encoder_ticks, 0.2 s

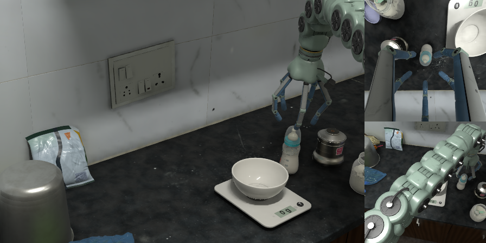R joints 23 28 3 2 -1 27 -60, 648 -325 180, 16 -8 -98, 86 50 9, 83, tips 0 -50 192, 44 -14 191, 27 37 192, -28 38 192, -44 -14 191. Torso joints 306. Camera -272 813 884, 70 -55 -46, -61 -79 4
2305,2364,2088,2066,2041,2351,1371,83,0,-50,192,44,-14,191,27,37,192,-28,38,192,-44,-14,191,306

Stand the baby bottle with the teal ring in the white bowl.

2306,2366,2088,2068,2042,2347,1370,84,0,-49,192,45,-15,191,28,39,192,-28,39,192,-45,-15,192,306
